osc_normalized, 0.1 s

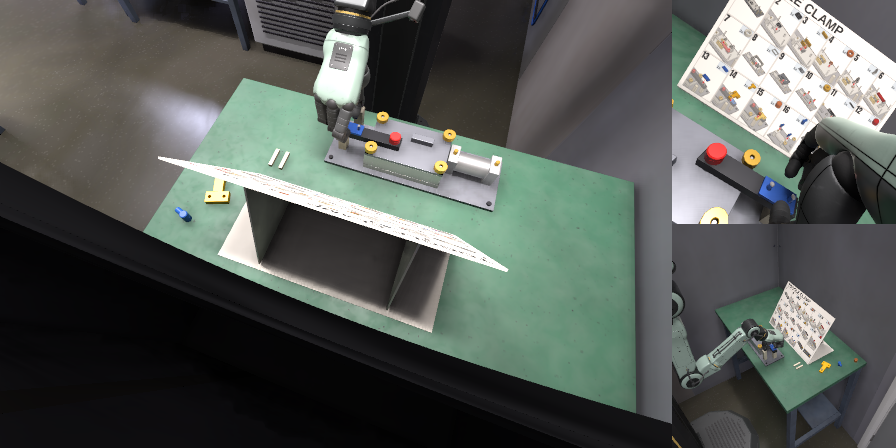R 496 11 899, 1 6 -100, 100 -5 1, 18, tips 22 30 129, 23 82 131, 8 52 89, -13 48 80. Base. Camera 914 135 1405, -37 -14 -92, -33 94 -1

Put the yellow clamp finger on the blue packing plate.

[0.006, -0.015, 0.031, 0.000, 0.000, 0.007, 0.68, 0.000, 0.000, 0.000, 0.000, 0.000, 0.000, 0.000, 0.000, 0.000, 0.000, 0.000, 0.000, 0.000, 0.000, 0.000]
